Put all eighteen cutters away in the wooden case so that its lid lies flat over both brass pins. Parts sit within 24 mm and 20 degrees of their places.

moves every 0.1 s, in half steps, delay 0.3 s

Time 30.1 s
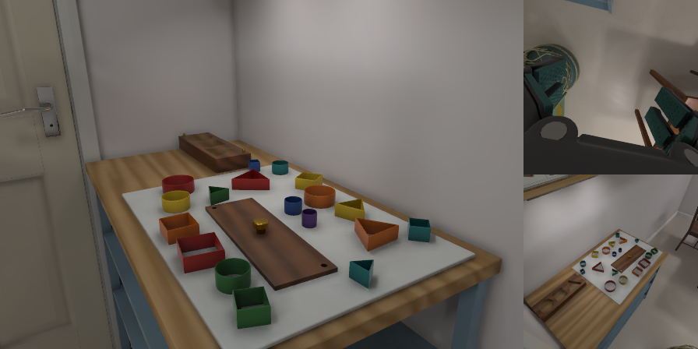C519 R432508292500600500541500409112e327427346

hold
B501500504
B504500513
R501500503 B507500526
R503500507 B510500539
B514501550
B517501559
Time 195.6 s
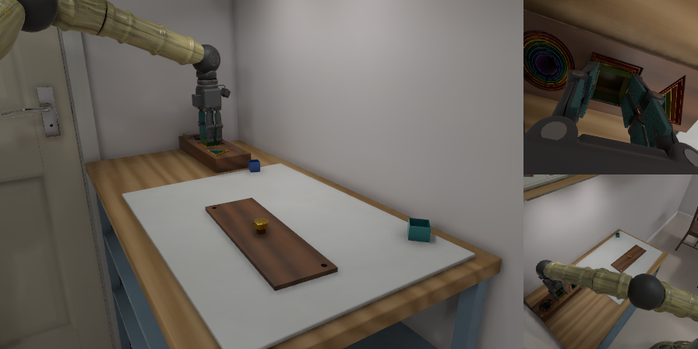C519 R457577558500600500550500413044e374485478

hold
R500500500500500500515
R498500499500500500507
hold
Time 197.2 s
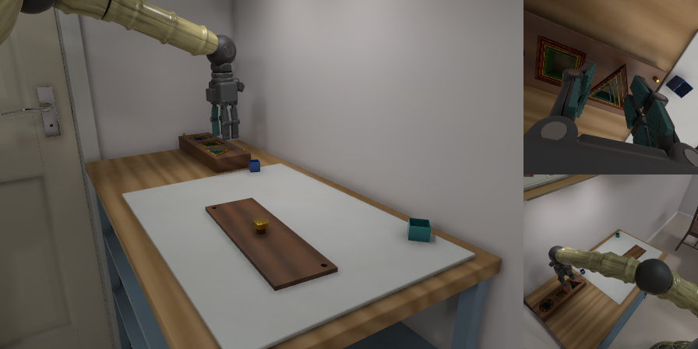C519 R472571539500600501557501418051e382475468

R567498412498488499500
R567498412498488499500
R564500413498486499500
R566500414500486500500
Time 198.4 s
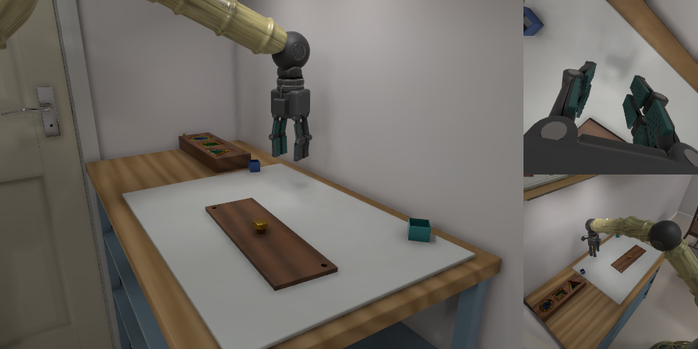C519 R516570481500600501580500439051e414467436

R565498411500488500500
R566498414499488497500
R566498414499486497500
R564498413500486500500
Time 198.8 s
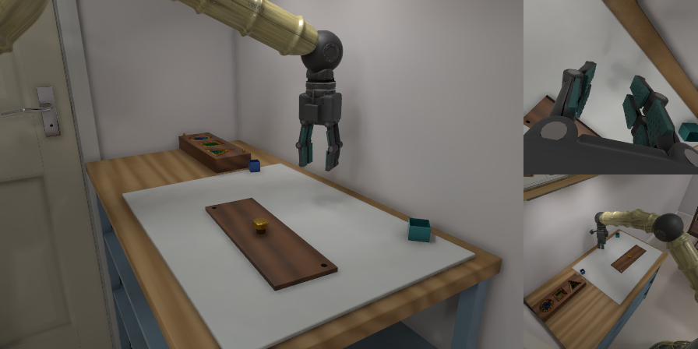C519 R531570461500600500586500449051e425469424

R565500411500486500500
R567500412498486499500
R566500414498488499500
R562502416499488497500
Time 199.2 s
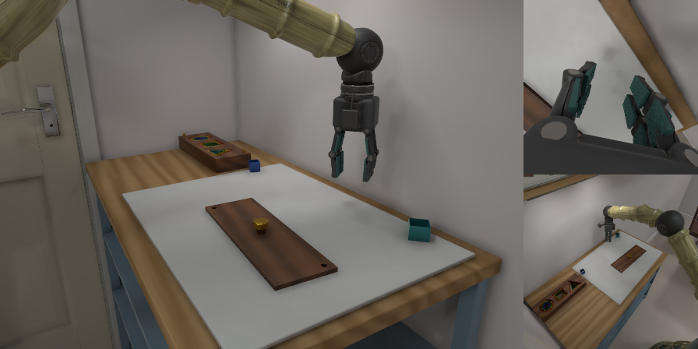C519 R546570442500600500591500458051e436474412

R555510424501490498500e538544462
R545518439500492500500e534546472
R530524464
R513522482
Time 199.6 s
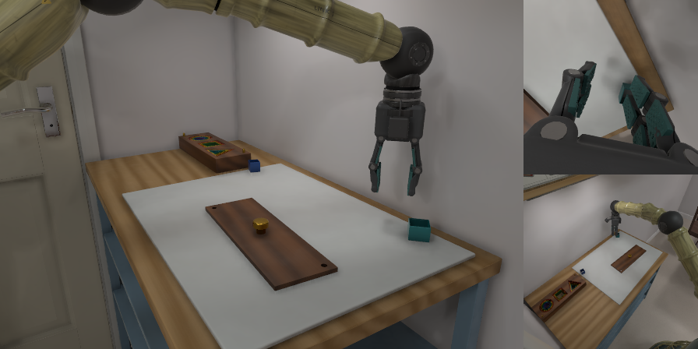C519 R561571423500600500595500467051e446482400

R500512493
hold
R491490506
hold
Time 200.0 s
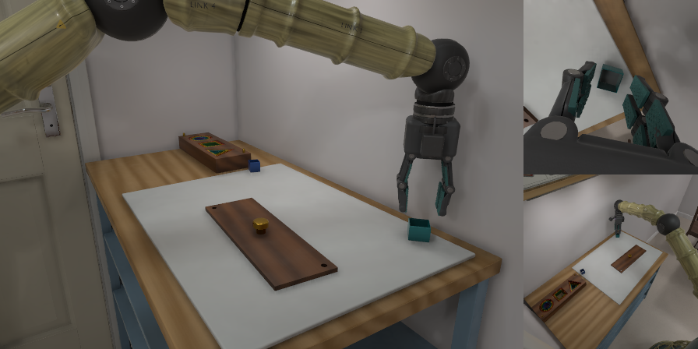C519 R569576413499600500596501471051e452490395

R490494505
R491510504498498499500
R493528503
R496536502
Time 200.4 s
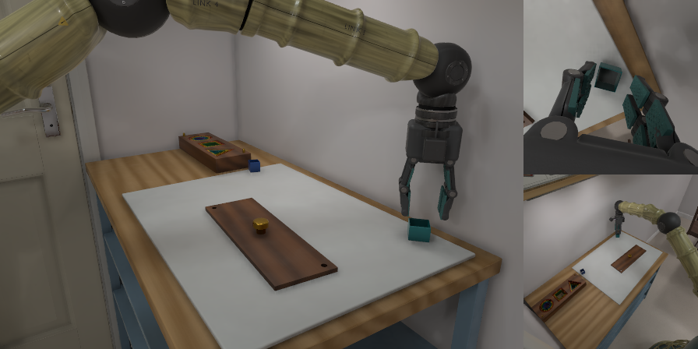C519 R569577412500600500596500471051e450487396

R500532500
R502520497
R505512496
hold
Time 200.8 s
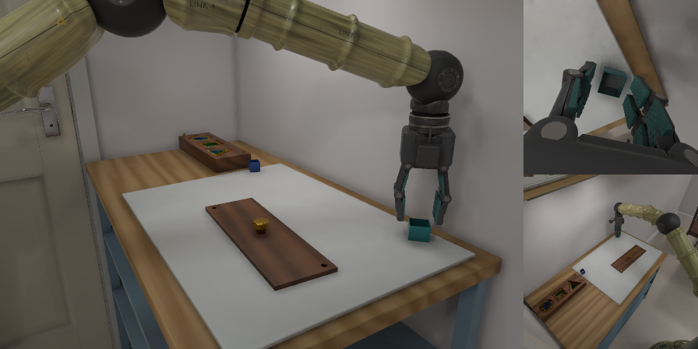C519 R568581413500600499596500471051e451488396

hold
hold
hold
R493492503
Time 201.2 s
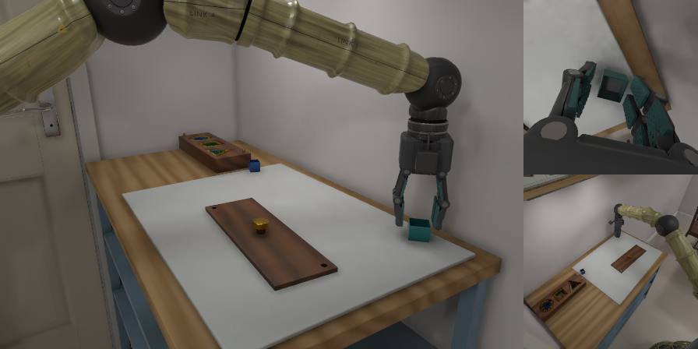C519 R568583413500600499596500472051e453492396

hold
hold
R492492505
hold
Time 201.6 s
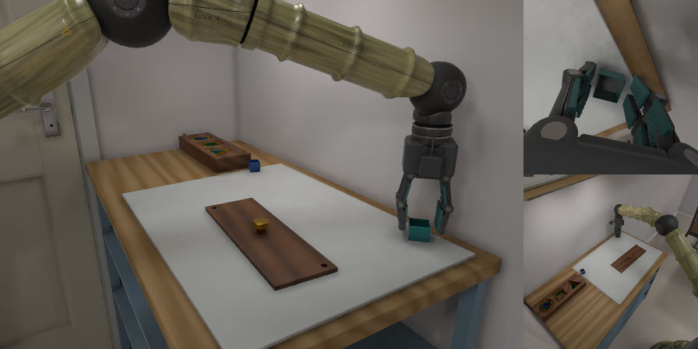C519 R569584413500600500596500471051e453491396

hold
R497500501500500500481
hold
hold
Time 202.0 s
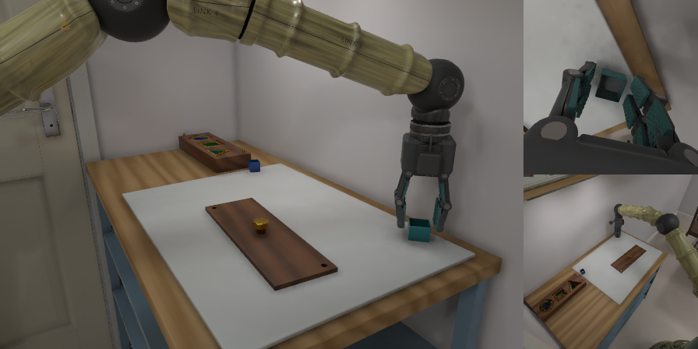C519 R568583413500600500596500471051e451489396

hold
R502490497
R502462497
R494438506
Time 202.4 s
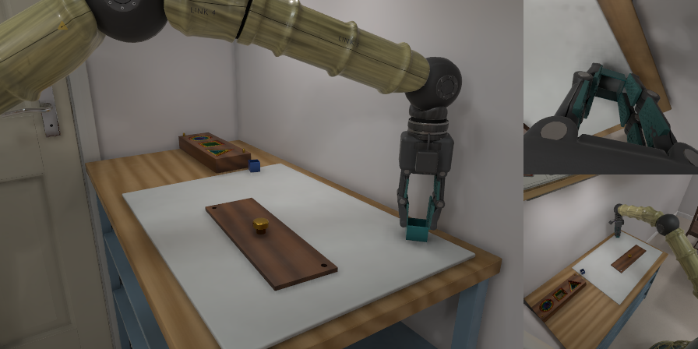C519 R567582414500600500596500472035e452490396

R479420527500504500500
R458426552500508500500
R439450575500510500500
R427474586498512499500e458460552
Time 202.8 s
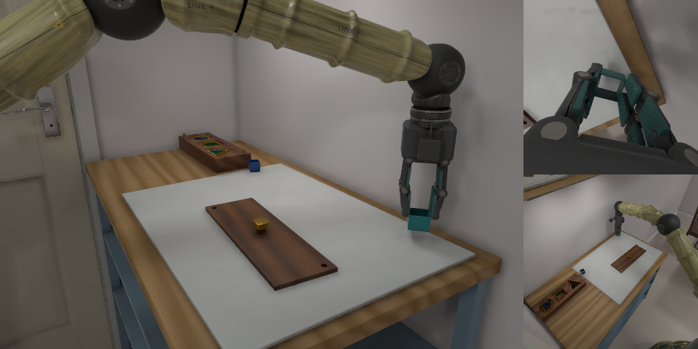C519 R568575414500600500596500471035e451489395

R424486591498514499500e462472557
R425492593500514500500e469484549
R430498589502512501500e474492545
R435504585502512501500e477494544
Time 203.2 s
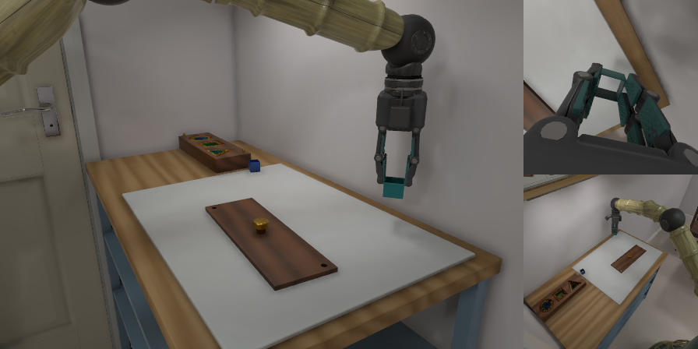C519 R558566427500600500593500464035e440475404

R442508582501514503500
R448512576501514503500
R444510578502514501500
R432498585500512500500
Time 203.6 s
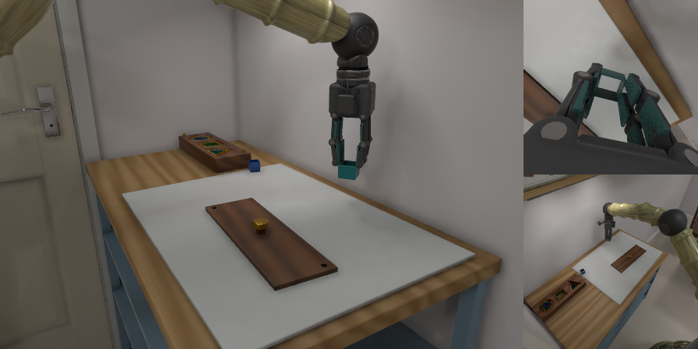C519 R540563448501600500589499455035e430469416

R429492587500512500500
R430496589500514500500
R436502583502514501500e452498555
R437504581502512501500e452500555
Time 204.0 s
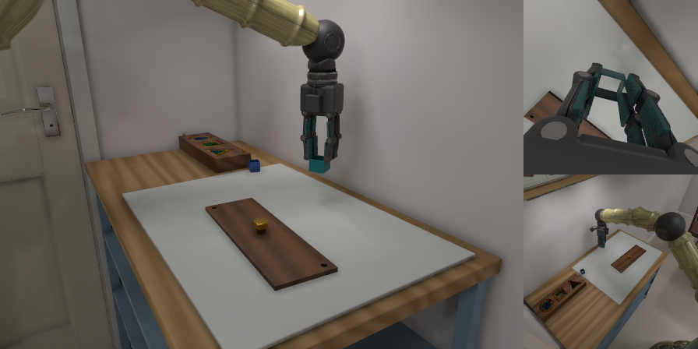C519 R528565465500600500584500446035e420466427

R434496586500512500500
R431494587500514500500
R432500585502514501500
R435502585502512501500
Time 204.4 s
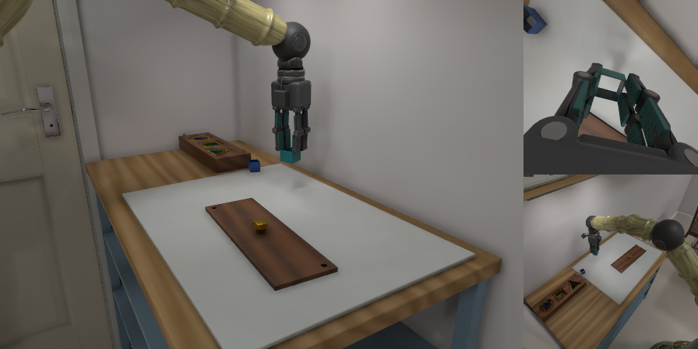C519 R513566485500600500578500437035e409465439

R435500585500512500500
R432498585500514500500e452514550
R432498585502514501500e453516548
R435500585502512501500
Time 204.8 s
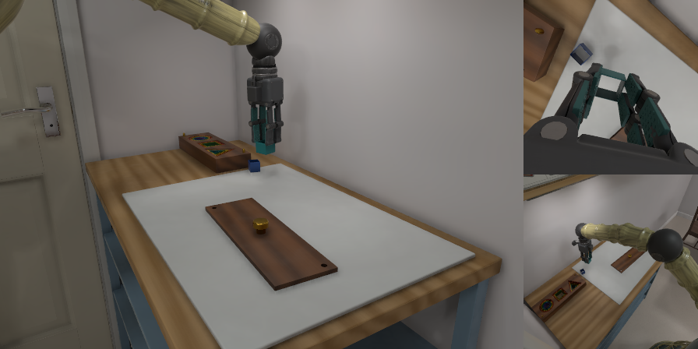C519 R499565504501600500571500430035e399466449

R436500583500512500500
R435498585500514500500
R432500585502514501500
R434500586502512501500
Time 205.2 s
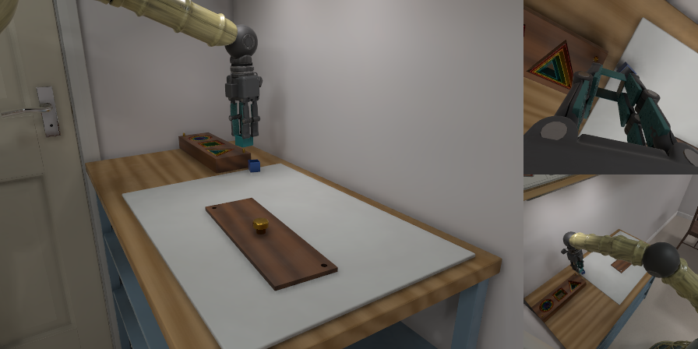C519 R484565523501600500564500423035e388469460

R435500585500512500500e462530542
R438504579500512500500e466532540
R445510569502510501500e475530532
R462514549e483524523
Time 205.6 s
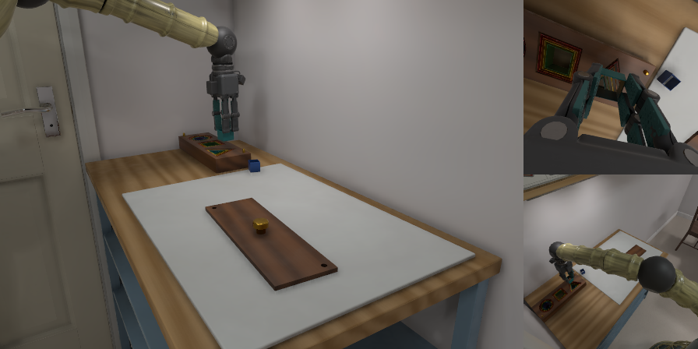C519 R470565541501600500555500417035e379474468

R476518530e492518516
R488514516e497510508
R494508506500500500500e501504503
hold
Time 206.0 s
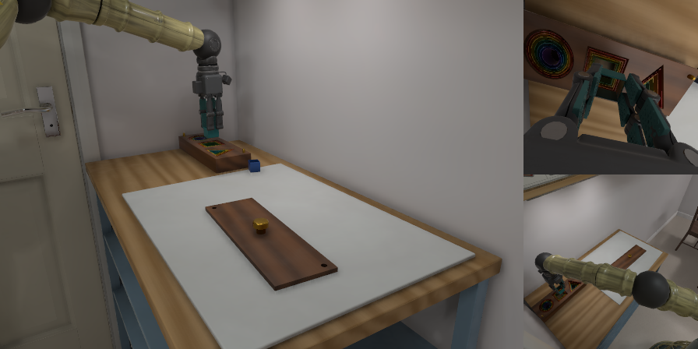C519 R458567556500600500549500413035e373481476

hold
hold
hold
R501500498
